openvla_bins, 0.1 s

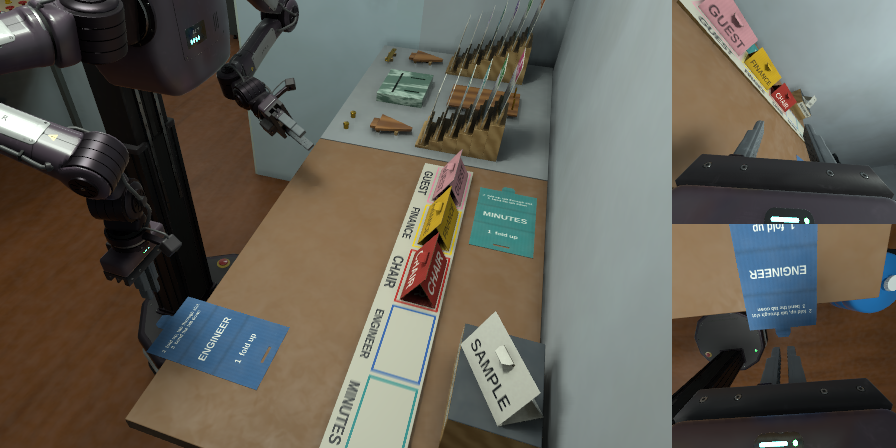R -337 117 904, 0 75 66, -34 62 -71, 9. L -77 -204 1189, 68 62 -39, -24 -31 -92, 56. Base. Camera 783, 0 -75 -66

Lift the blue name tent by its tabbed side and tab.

128 133 133 128 128 128 112 128 128 128 128 128 128 130 128 128 128
